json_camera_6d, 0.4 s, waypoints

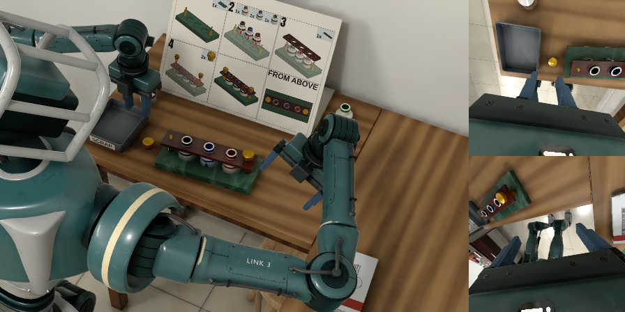R 110 60 1623, -41 50 76, 74 67 -4, 110. L -221 -111 1785, -3 66 75, 85 41 -33, 37. Base. Camera 1412, 2 -65 -76
{"right": {"position": [0.110, 0.060, 1.623], "rotation": [0.534, -0.543, 0.648, 0.738, 0.673, -0.045], "gripper": 0.110}, "left": {"position": [-0.221, -0.111, 1.785], "rotation": [0.523, -0.635, 0.568, 0.852, 0.409, -0.327], "gripper": 0.037}, "base": [0.000, 0.000, 0.000]}

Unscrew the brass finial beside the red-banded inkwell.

{"right": {"position": [0.034, -0.073, 1.673], "rotation": [0.522, -0.636, 0.568, 0.853, 0.405, -0.331], "gripper": 0.110}, "left": {"position": [-0.221, -0.111, 1.785], "rotation": [0.524, -0.635, 0.568, 0.852, 0.409, -0.328], "gripper": 0.037}, "base": [0.000, 0.000, 0.000]}
